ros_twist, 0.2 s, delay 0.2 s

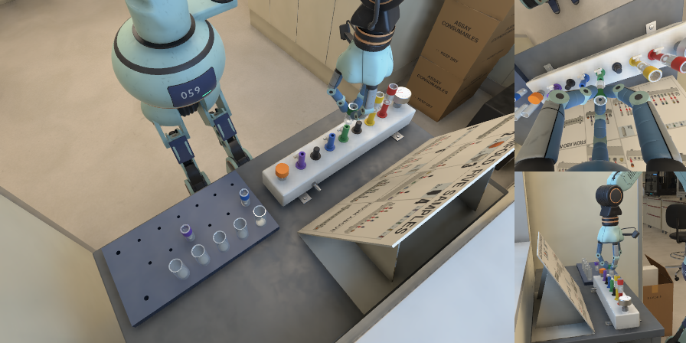R 467 189 139, 0 0 -100, 76 65 0, 12, tips 0 -13 145, 11 8 146, -14 8 146. Base. Camera 746 -203 592, -48 27 -83, 56 83 -5

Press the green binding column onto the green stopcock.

twist: {linear: {x: -0.006, y: 0.002, z: -0.011}, angular: {x: -0.02, y: -0.06, z: 0.00}}
gripper: {position: 0.000}
thumb: {thumb_x: 0.000, thumb_y: 0.000, thumb_z: 0.000}
index: {index_x: 0.000, index_y: 0.000, index_z: 0.000}
middle: {middle_x: 0.000, middle_y: 0.000, middle_z: 0.000}
cmd_vel: {linear: {x: 0.000, y: 0.000}, angular: {z: 0.00}}
